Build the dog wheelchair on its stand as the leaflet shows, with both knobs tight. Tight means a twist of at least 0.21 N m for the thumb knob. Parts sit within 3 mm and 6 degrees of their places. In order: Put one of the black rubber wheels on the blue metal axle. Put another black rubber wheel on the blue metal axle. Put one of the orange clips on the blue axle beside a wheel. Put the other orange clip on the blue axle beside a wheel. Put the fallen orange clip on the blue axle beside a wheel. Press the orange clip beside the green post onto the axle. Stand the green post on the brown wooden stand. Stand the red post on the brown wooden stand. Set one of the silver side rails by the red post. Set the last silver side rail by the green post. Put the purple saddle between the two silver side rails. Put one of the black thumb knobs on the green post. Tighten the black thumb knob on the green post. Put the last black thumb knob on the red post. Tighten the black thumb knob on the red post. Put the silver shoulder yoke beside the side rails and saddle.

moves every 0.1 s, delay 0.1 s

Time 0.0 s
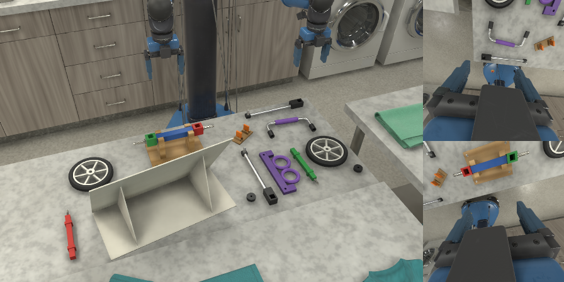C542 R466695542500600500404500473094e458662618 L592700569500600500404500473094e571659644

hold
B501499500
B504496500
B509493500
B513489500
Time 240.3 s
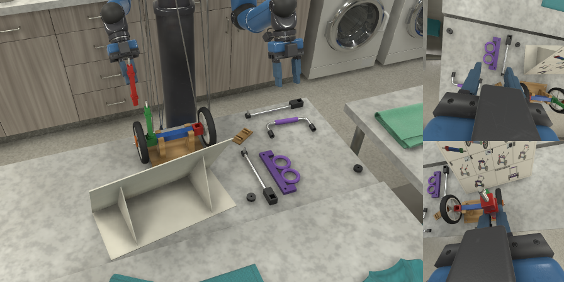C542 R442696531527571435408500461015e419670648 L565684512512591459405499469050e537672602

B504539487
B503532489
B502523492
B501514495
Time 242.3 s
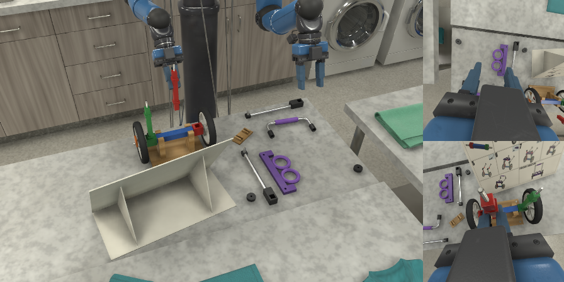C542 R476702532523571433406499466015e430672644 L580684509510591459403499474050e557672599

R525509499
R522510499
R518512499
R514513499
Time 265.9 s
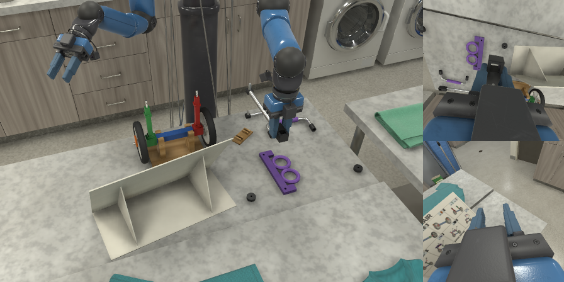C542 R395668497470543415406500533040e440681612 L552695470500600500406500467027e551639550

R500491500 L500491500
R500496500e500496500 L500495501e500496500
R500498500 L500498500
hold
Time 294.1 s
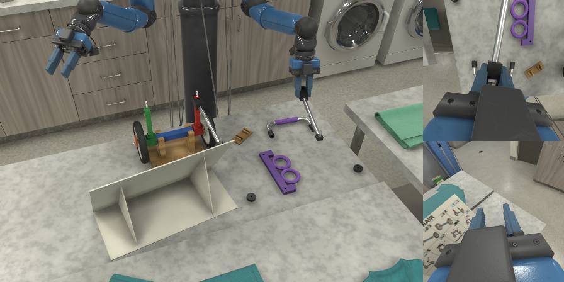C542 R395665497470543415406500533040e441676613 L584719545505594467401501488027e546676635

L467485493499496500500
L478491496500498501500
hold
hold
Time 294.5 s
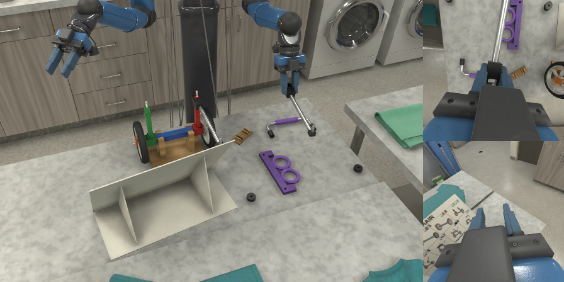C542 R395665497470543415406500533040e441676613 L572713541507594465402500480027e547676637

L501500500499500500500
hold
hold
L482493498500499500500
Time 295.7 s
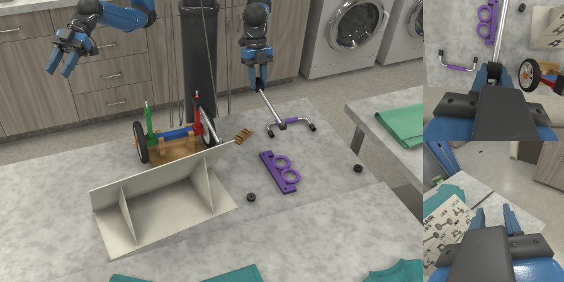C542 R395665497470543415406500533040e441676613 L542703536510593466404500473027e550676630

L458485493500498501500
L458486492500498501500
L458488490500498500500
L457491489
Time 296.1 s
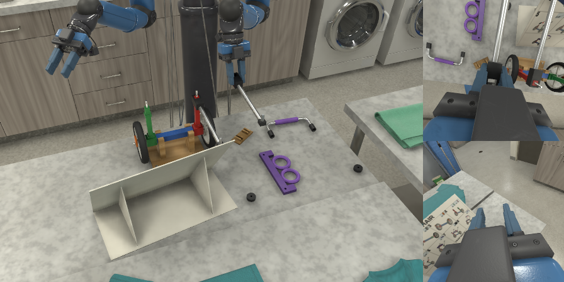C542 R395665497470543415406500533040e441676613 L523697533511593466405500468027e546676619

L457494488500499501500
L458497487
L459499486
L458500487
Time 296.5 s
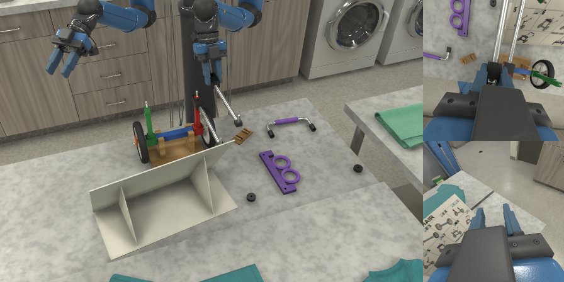C542 R395665497470543415406500533040e441676613 L504694528512594467406500466027e537673608

L458500487
L458500486
L458501485
L457501486
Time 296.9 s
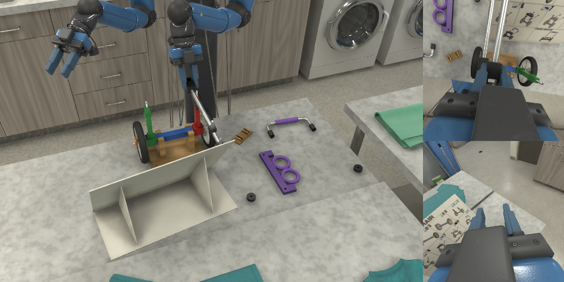C542 R395665497470543415406500533040e441676613 L485695522512594467406500467027e526668599

L458502487
L461502487
L465502487
L471502489
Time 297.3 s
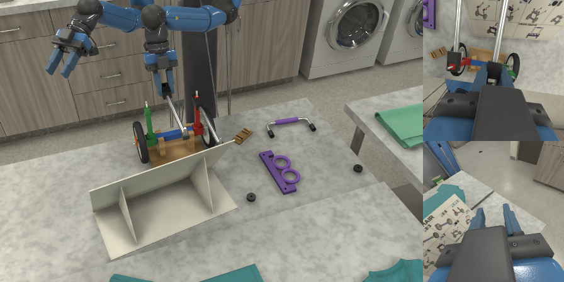C542 R395665497470543415406500533040e441676613 L467696516512594467406500467027e514661591

L477503491
L484503494
L489502496
L494502498
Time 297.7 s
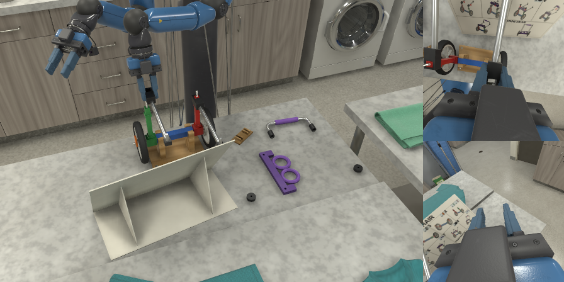C542 R395665497470543415406500533040e441676613 L456698512512594467406500467027e506654586

L497501499
hold
hold
hold
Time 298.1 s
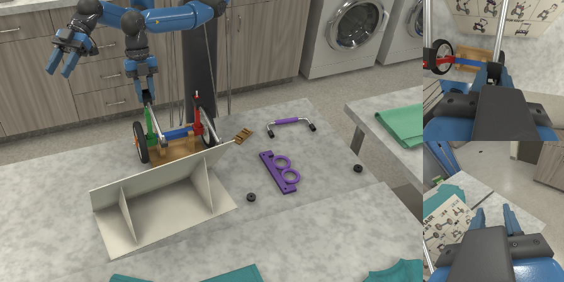C542 R395665497470543415406500533040e441676613 L454698511511594466406499467027e505653585

L500500500
L500501500499500499500
L500502500
L500503500
L500504500
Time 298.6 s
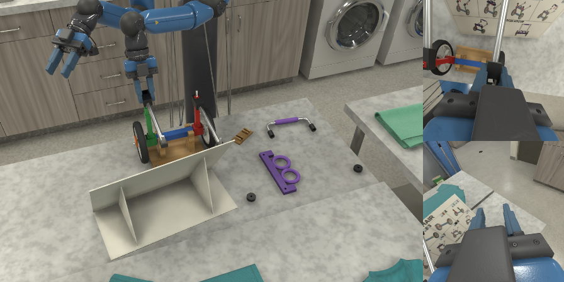C542 R395665497470543415406500533040e441676613 L454699511512593466406500467027e505653585

L500504500
L500505501
L501505500
L501505500
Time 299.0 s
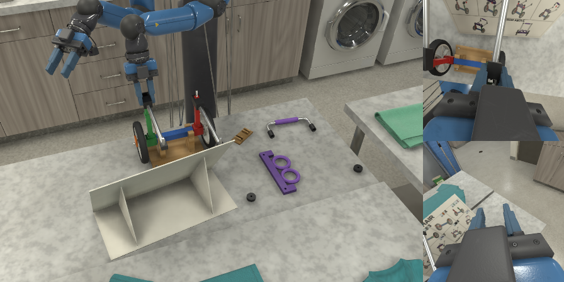C542 R395665497470543415406500533040e441676613 L454701511512593466406500467027e505653585

L500505500
L500505500
L500505500
L500505500
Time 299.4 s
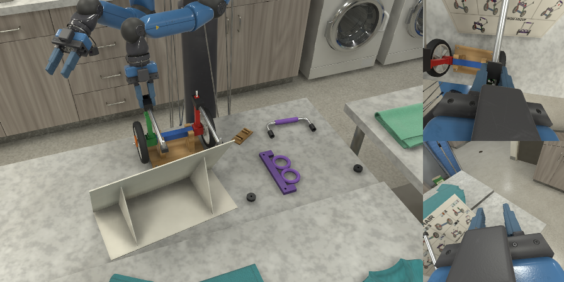C542 R395665497470543415406500533040e441676613 L454704511512593466406500467027e505653585

L500506501
L500505501
L500503500
L500501500
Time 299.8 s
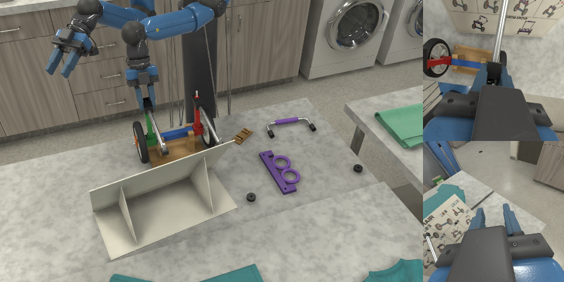C542 R395665497470543415406500533040e441676613 L454707511512593466406500467027e505653586

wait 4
L500500500
hold
hold
L499500501
L499500501500500499500
L500500500
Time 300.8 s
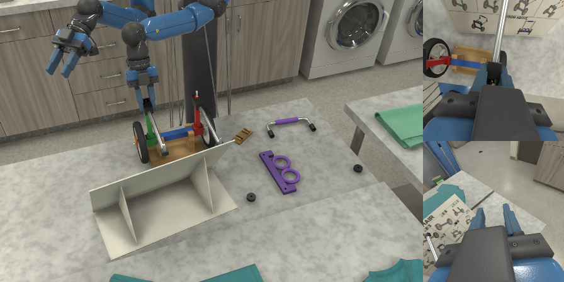C542 R395665497470543415406500533040e441676613 L454707511512593466406500467027e505653586

L500501500
L501502500
L501502500
L500503500
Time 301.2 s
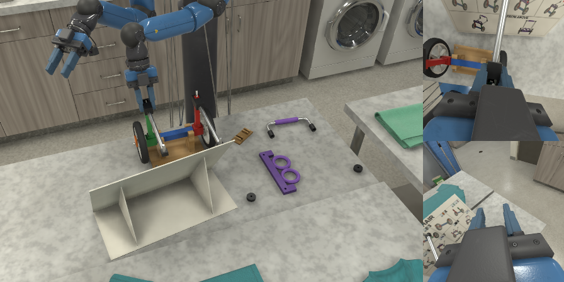C542 R395665497470543415406500533040e441676613 L454708511513593466406501467027e505653585

L499503501
L499502500
L500503500
L500504500
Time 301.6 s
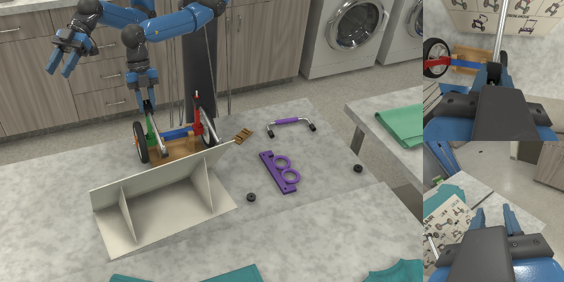C542 R395665497470543415406500533040e441676613 L454709511513593466406501467027e505653585

L500505500
L500505499
L499504500
L499503501
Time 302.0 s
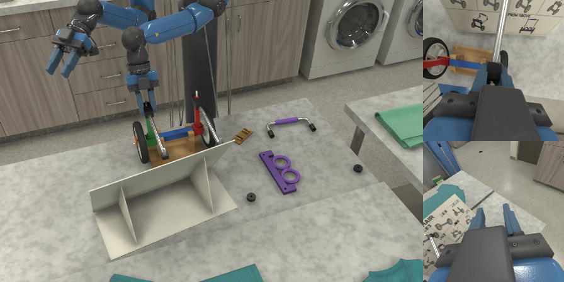C542 R395665497470543415406500533040e441676613 L454711511513593466406501467027e505652585

L499503501
L500503501
L500502500
L500501500
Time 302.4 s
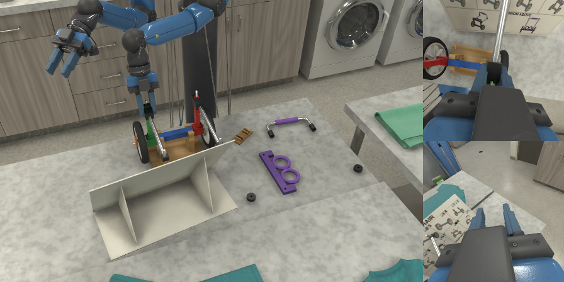C542 R395665497470543415406500533040e441676613 L454713511513593466406501467027e505653585

L500501500
L500501500
hold
L499501500
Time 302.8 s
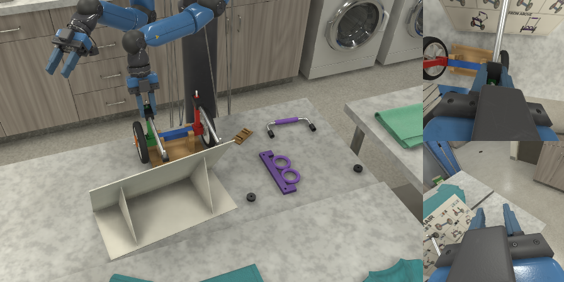C542 R395665497470543415406500533040e441676613 L454713511513593466406501467027e505652585

hold
L500502500
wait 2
L500503500
hold
L500500500
hold
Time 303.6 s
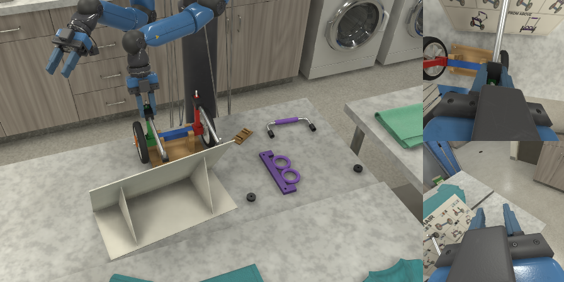C542 R395665497470543415406500533040e441676613 L454713511512593466406501467027e505652585

hold
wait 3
L499500500500500500517
L500500500
hold
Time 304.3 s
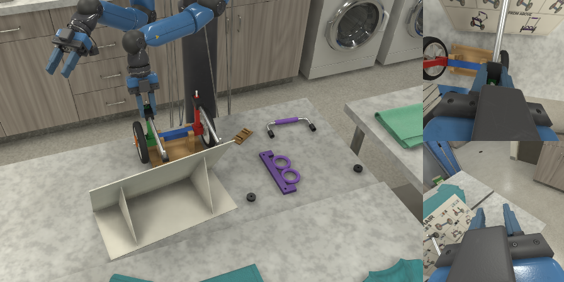C542 R395665497470543415406500533040e441676613 L454713511512593466406501467027e505652585

hold
L500499500
hold
hold
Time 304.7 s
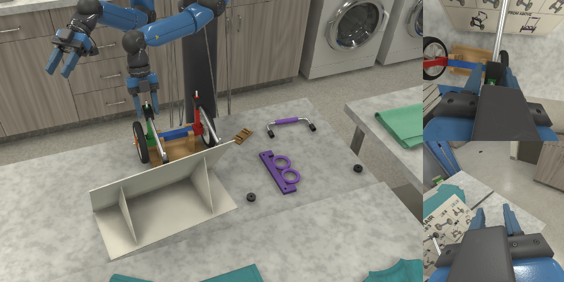C542 R395665497470543415406500533040e441676613 L454713511513593466406501467044e505652585

hold
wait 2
L500498501
L499495501
L499491502
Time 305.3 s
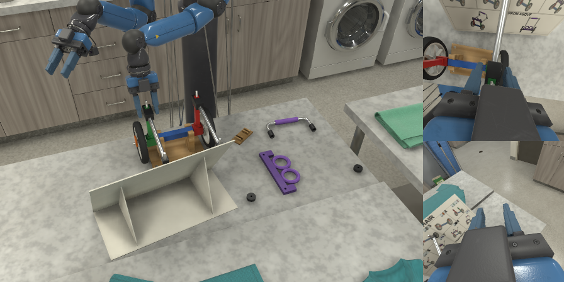C542 R395665497470543415406500533040e441676613 L454713511513593466406501467044e505653585

L500487503
L500484504
L500481504
L502482503
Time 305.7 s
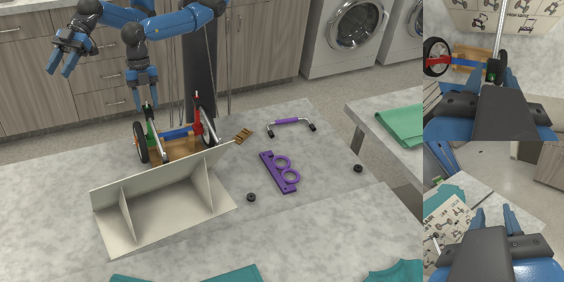C542 R395665497470543415406500533040e441676613 L453706512512593466406500467044e505653586

L506484501501500501500
L512487497503500501500
L518491494505500502500
L525494493506500502500
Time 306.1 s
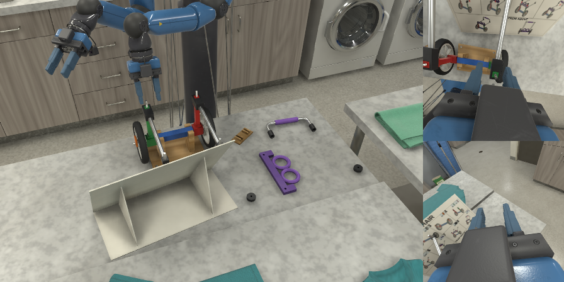C542 R395665497470543415406500533040e441676613 L457700512511594469406500467044e507654586

L531496494506500502500
L536497496506500503500
L539498497505500503500
L541499500504500503500
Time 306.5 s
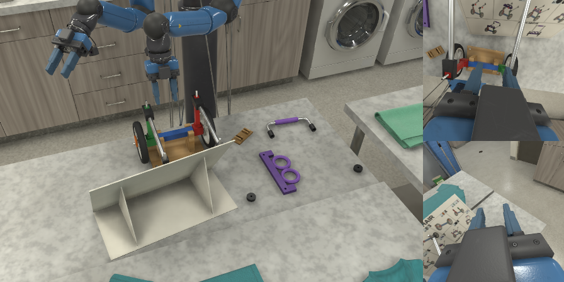C542 R395665497470543415406500533040e441676613 L471698509507597478406499467044e515657584

L542500503504500503500
L542500503503500503500
L543500502503500503500
L543502501503500502500
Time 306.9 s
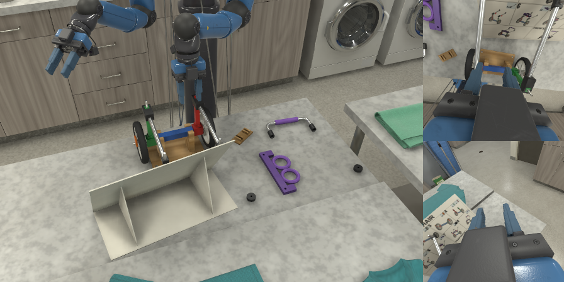C542 R395665497470543415406500533040e441676613 L490698510501598482406495467044e526663587

L544504501502500501503
L543506500502500501500
L542508499501500501507
L541511497
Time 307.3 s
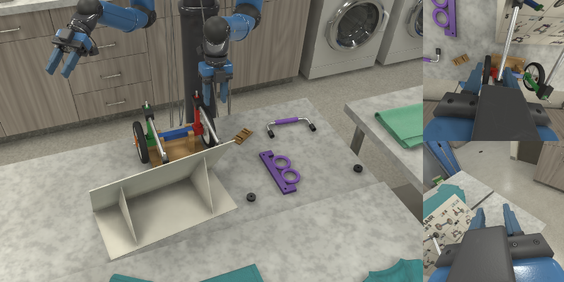C542 R395665497470543415406500533040e441676613 L510700510498599486406494468047e535667590

L541513496
L541513496501499499503
L540515497501499499504
L538517497501500500500
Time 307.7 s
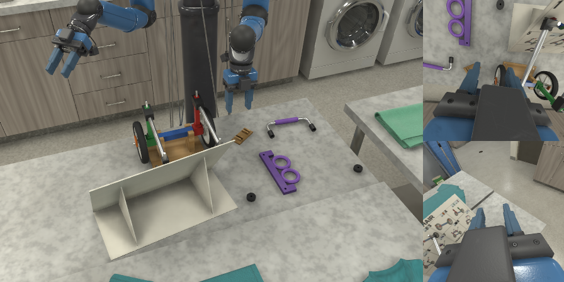C542 R395665497470543415406500533040e441676613 L528706508499599487406494467055e542669592

L536520497503500500500
L535524497504500499500
L535526496505500499500
L533526495505500499500
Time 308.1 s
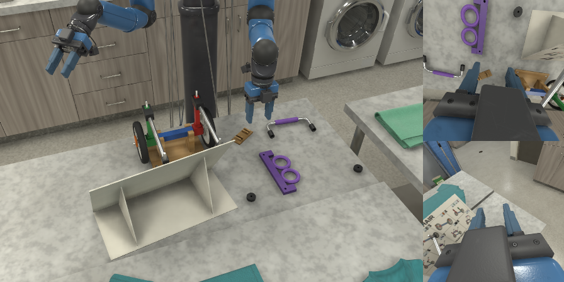C542 R395665497470543415406500533040e441676613 L544716507499600492406496467055e548669592

L530526496505500499500
L524526497504500499500
L518524498502499499500
L510519499501500500500
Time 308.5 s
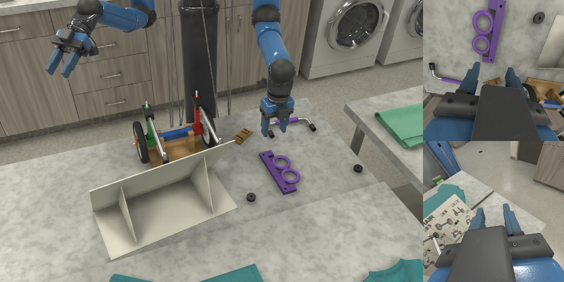C542 R395665497470543415406500533040e441676613 L556728505500600499406499467055e552666586

L504515500501500500500
L500511500
L499507500
hold
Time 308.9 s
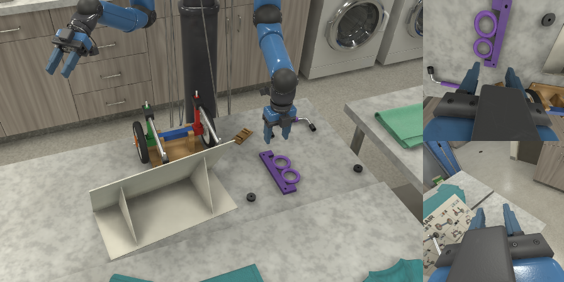C542 R395665497470543415406500533040e441676613 L558735505500600500406500466055e553665584

L500500500
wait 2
R500502500 L500502500
R500507500e500508500 L500508500e500508501
R500515500e500517500 L500515500e500517501
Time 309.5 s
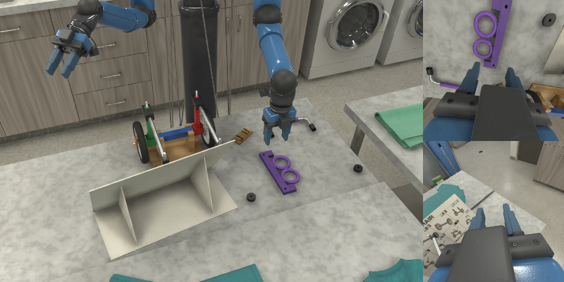C542 R395665497470543415406500533040e441676613 L558736505500600500406500466055e553665584

R500521500e500521500 L500521500e500521501
R500525500e501521502 L500525500e500520500
R500525500e501520502 L500525500e500520500
R500520500e500520501 L500520500e500520500
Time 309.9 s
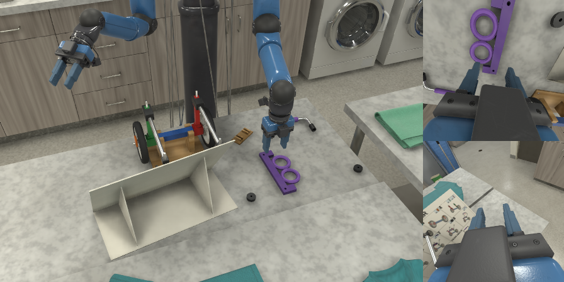C542 R395676497470543415406500533040e441684613 L558746505500600500406500466055e553673584

R500518501e500520500 L500518500e500520501
R500519501e500520500 L500519500e500521501
R500520500e500521500 L500520500e500521501
R500517500e499521499 L500517500e500521501
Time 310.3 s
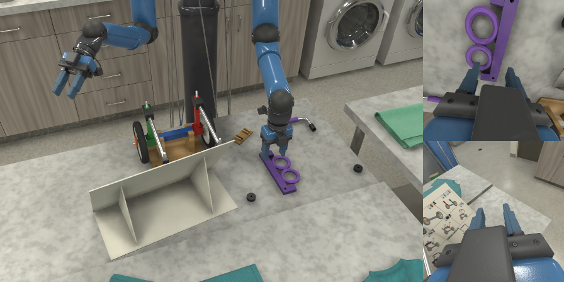C542 R395685497470543415406500533040e441693614 L558755505500600500406500466055e553682584

R500511500e499517497 L500511500e500518502
hold
hold
hold
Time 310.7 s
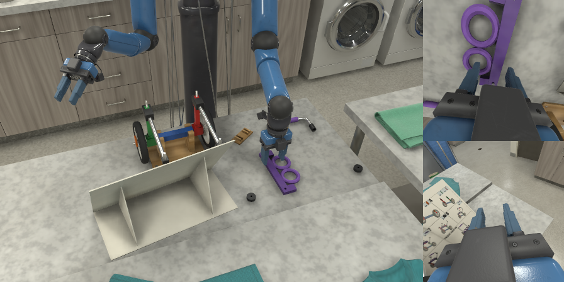C542 R395689497470543415406500533040e441700613 L558759505500600500406500466055e553690584

hold
hold
L500501500
L500502500
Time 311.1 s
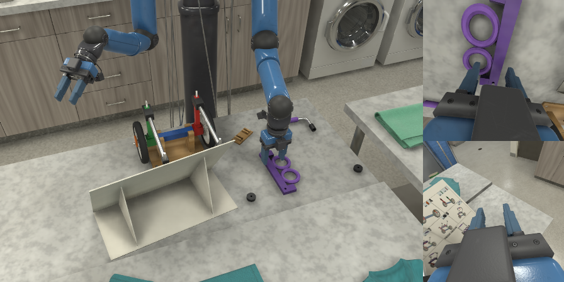C542 R395689497470543415406500533040e441700613 L558759505500600500406500466055e553689584

L500503500
L500504501
L500505501
L499506500
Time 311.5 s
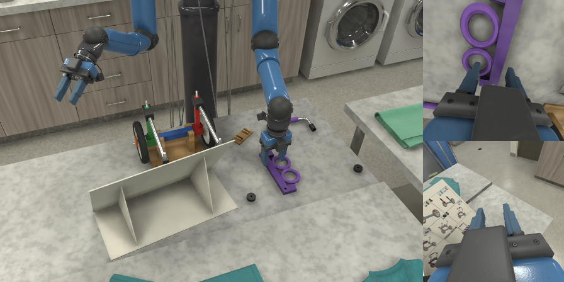C542 R395689497470543415406500533040e441700613 L558761505500600500406500466055e553689584

L499506500
L500505500
L500505500
L500505500500500500503
